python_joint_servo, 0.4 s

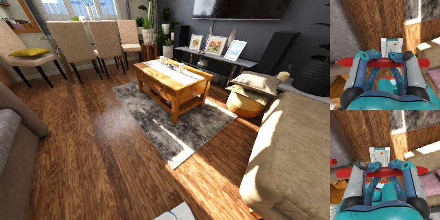R joints 123 41 -80 66 -60 106 11, 480 -106 1187, -1 -1 -100, -71 -71 1, 26, tips 0 -19 122, 19 0 122, 0 20 122, -20 0 121. L joints 113 51 -77 86 -64 99 17, 468 148 1117, 0 0 -100, 71 -70 1, 24, tips 0 18 121, 18 0 121, 0 -20 122, -20 0 122. Torso joints 388. Base. Head -25 40. Camera 155 -35 989, 69 -33 -64, -42 -91 0
right.servo_j([2.138, 0.707, -1.403, 1.159, -1.043, 1.853, 0.185])
right.gripper.move(0.026)
right.move_thumb(0.000, -0.019, 0.122)
right.move_index(0.019, 0.000, 0.122)
right.move_middle(0.000, 0.020, 0.122)
right.move_ring(-0.020, 0.000, 0.121)
left.servo_j([1.970, 0.884, -1.351, 1.499, -1.126, 1.730, 0.290])
left.gripper.move(0.024)
left.move_thumb(0.000, 0.018, 0.121)
left.move_index(0.018, 0.000, 0.121)
left.move_middle(0.000, -0.020, 0.122)
left.move_ring(-0.020, 0.000, 0.122)
torso.move(0.388)
base.move(0.000, 0.000, 0.000)
head.move(-0.438, 0.699)

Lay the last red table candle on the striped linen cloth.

right.servo_j([2.138, 0.710, -1.402, 1.162, -1.042, 1.853, 0.185])
right.gripper.move(0.011)
right.move_thumb(0.000, -0.009, 0.116)
right.move_index(0.003, -0.002, 0.114)
right.move_middle(0.003, 0.004, 0.114)
right.move_ring(-0.007, -0.002, 0.115)
left.servo_j([1.971, 0.882, -1.351, 1.497, -1.126, 1.731, 0.290])
left.gripper.move(0.010)
left.move_thumb(0.000, 0.006, 0.116)
left.move_index(0.006, 0.006, 0.116)
left.move_middle(-0.001, -0.008, 0.117)
left.move_ring(-0.005, 0.007, 0.115)
base.move(-0.088, -0.014, 0.165)
